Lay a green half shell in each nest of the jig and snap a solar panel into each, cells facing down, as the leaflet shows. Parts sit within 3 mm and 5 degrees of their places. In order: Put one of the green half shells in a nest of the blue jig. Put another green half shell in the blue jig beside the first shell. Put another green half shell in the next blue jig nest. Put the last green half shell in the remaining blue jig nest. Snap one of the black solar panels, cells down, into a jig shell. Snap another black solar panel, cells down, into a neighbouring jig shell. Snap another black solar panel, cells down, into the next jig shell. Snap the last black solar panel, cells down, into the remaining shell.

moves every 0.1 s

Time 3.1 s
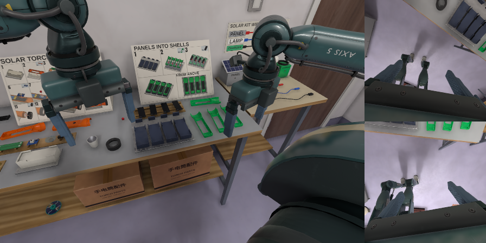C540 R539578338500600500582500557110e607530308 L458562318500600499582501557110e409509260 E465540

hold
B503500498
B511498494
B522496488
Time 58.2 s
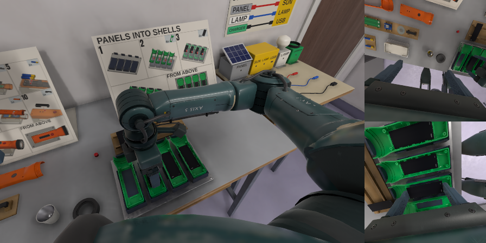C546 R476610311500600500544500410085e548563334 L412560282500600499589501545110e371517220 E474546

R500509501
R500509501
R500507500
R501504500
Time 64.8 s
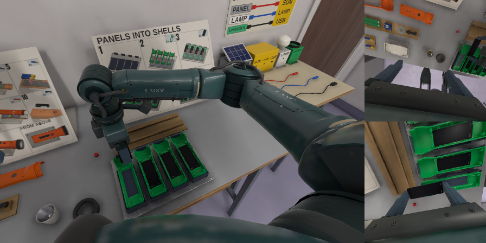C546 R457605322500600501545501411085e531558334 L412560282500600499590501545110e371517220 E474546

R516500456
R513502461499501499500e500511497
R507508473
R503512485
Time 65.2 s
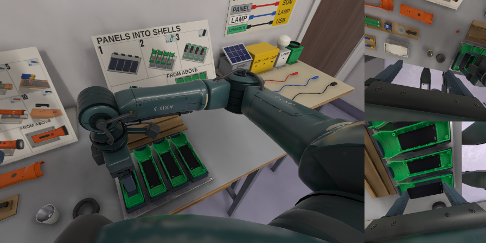C546 R463606306500600500544500410085e532562333 L412560282500600499589501545110e371517221 E474546

R501511494500500500500
R500507498
R500504499
hold
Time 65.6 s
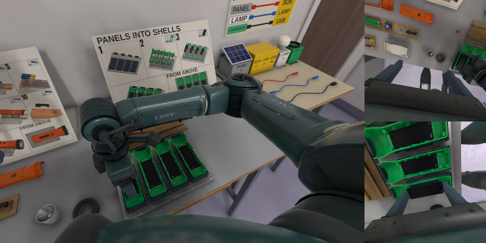C546 R463610304500600500544500410085e532564333 L412560282500600499589501545110e371517220 E474546

hold
hold
R500503501
R500507501
R500508501
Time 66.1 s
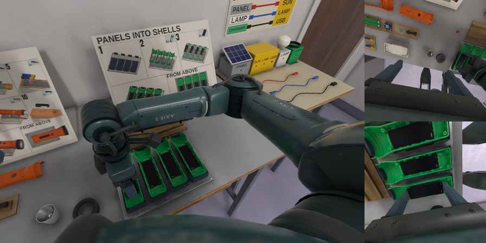C546 R463611305500600500544500410085e532564332 L412560282500600499590501545110e371517220 E474546

R500507501
R500504501
hold
hold
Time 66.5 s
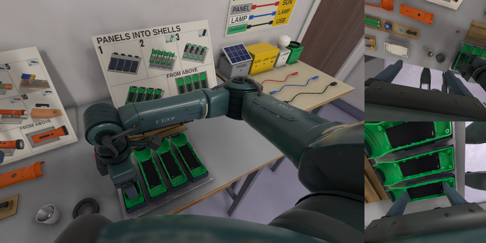C546 R463613305500600500544500410085e533565332 L412560282500600499590501545110e371517221 E474546

R500501500500500500514
R500501500500500500504
hold
hold
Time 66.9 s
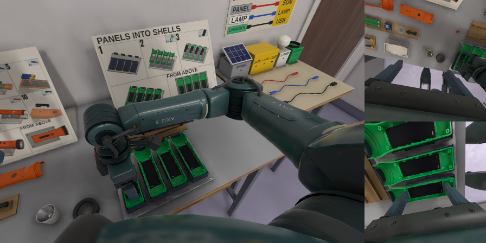C546 R463613305500600501544500410089e533565332 L412560282500600499590501545110e371517221 E474546

R500499500
R500496500
R500495500
R500496499
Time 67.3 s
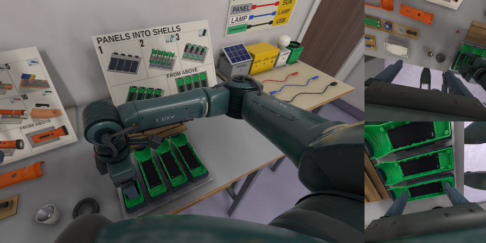C546 R463612305500600500544500410089e533564332 L412560282500600499589501545110e371517220 E474546

R499498500500500500471
hold
R500501500
R500502500
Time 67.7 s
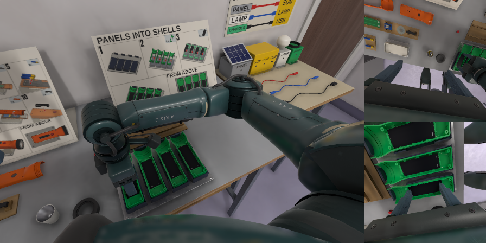C546 R463612305500600500544500410064e532564332 L412560282500600499589501545110e371517220 E474546

R500503500
R500504500
R501504500
R501505500
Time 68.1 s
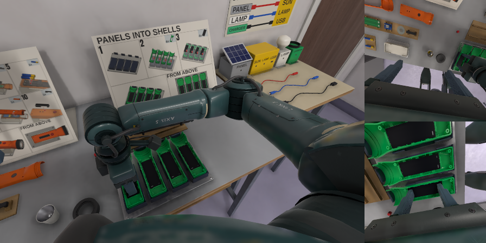C546 R463613305500600500544500410060e533565332 L412560282500600499590501545110e371517220 E474546

R501505499
hold
hold
R500493499
R501481499
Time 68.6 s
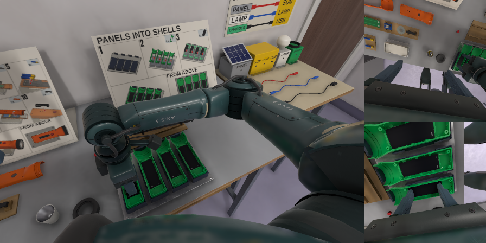C546 R463611305500600500544500410060e533565332 L412560282500600499590501545110e371517220 E474546

R505467502
R513461505500500500540e509470510
R526463509500500500540e523465512
R537470513500500500540e539466511
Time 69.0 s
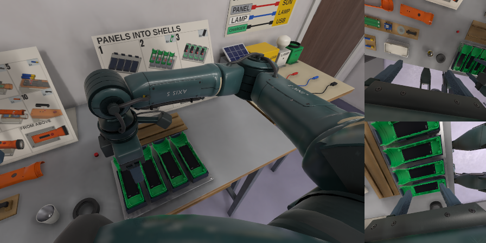C546 R471596308500600501544501410074e538554336 L412560282500600499589501545110e371517220 E474546

R545477515499500500540e548474506
R549484516
R551487516
R551488515500500499500
